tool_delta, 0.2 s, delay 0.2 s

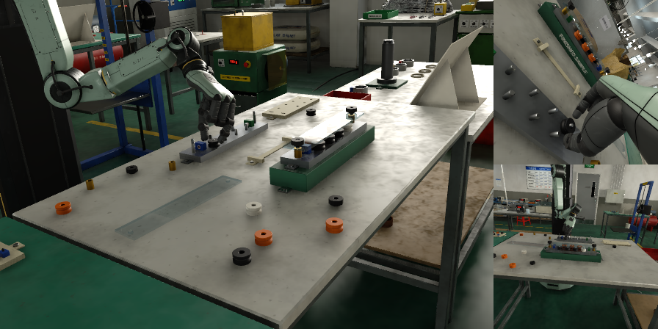R -110 391 1198, -17 94 -30, 79 -5 -61, 20, tips 18 29 149, 20 82 150, 8 54 76, -14 52 68. Base. Camera 435, -2 37 93, 100 6 0

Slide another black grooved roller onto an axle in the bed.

R497501491500500500503t501498500i499504500m500498513r500497512 B500500500
